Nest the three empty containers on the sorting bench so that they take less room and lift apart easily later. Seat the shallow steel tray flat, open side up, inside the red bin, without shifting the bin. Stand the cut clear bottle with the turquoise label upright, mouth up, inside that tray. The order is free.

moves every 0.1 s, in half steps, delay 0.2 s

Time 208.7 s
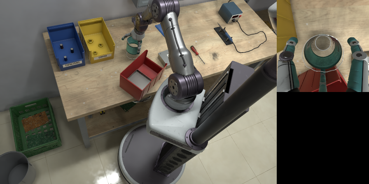C559 R526735469491597523598512484120t500431623i559534623m441534623e543635422

hold
hold
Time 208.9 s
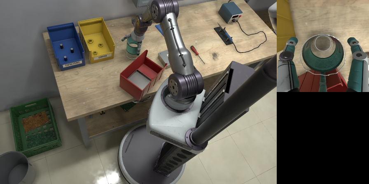C559 R526735469491597524598513484120t500431623i559534623m441534623e543635422

hold
R500500498
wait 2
R500500498t500505500i494497500m506496500
Rt500513500i489494500m511493500
Rt500513500i489494500m511494500
R500498498t500510500i490494500m510494500
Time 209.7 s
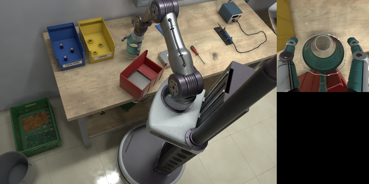C559 R526735469491597524598513484118t500433623i556532623m444532623e543635422

Rt500506500i490494500m511494500
Rt500505500i490494500m510494500
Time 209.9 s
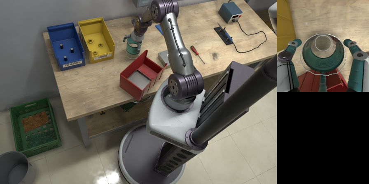C559 R526735469491597524598513484100t500443623i549528623m452528623e543635422

Rt500505500i496497500m505497500
Rt500504500i499500500m501500500
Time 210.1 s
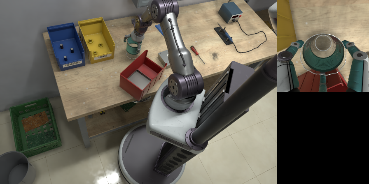C559 R526735469491597524598513484089t500447623i543525623m457525623e543635422

Rt500501501i492495500m509495500
Rt500507501i482490498m518490498
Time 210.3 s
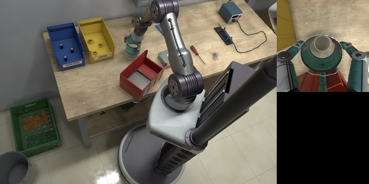C559 R526735469491597524598513484085t500448623i542524623m459524623e543635422

Rt500513501i476486496m525486496
Rt500515500m523487496
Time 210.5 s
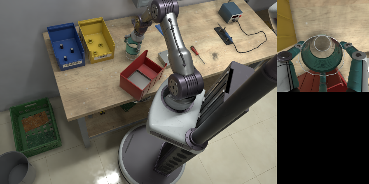C559 R526735469491597523598513484084t500448623i541524623m460523623e543635422

hold
hold
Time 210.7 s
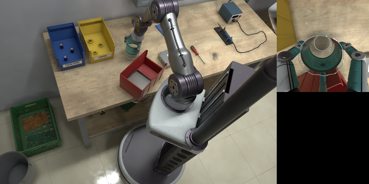C559 R526735469491597523598513484082t500449624i539523623m461522623e543635422

R500486500i479488496
R500468500
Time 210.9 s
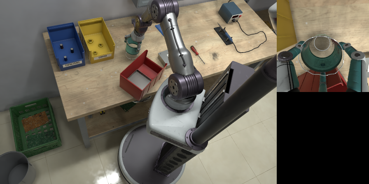C559 R526735469491597523598513484081t500449624i539522623m461522623e543635422

R500448498
R500436498
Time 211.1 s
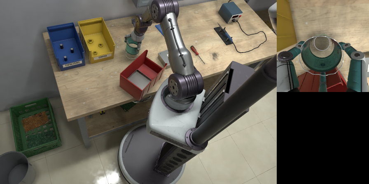C559 R526733469491597523598513484080t500450623i539522623m461522623e543633421

R500430498
R500432498
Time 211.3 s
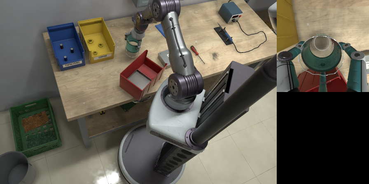C559 R526727469491597524598513484080t500450623i539522623m461522623e544628418

R500444500
R500460500
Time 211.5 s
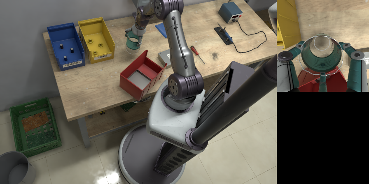C559 R526720469491597524598513484080t500450623i539522623m461522623e545624416

R500478500
hold
